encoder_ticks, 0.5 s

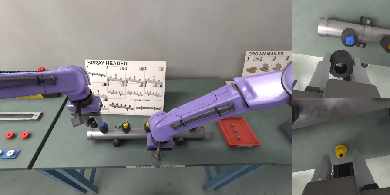R joints 126 15 47 122 -55 -56 100, 364 -50 47, 0 0 -100, -1 -100 0, 38. L joints 148 44 37 120 -35 -82 74, 426 205 182, 0 0 -100, 0 -100 0, 36. Torso joints 725. Base. Head 0 46. Camera 131 0 623, 70 0 -72, 0 -100 0
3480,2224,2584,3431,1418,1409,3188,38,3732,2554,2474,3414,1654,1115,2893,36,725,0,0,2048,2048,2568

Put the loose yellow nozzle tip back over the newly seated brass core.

3453,2200,2562,3420,1376,1446,3200,38,3732,2554,2474,3414,1654,1115,2893,0,725,0,0,2048,2048,2568
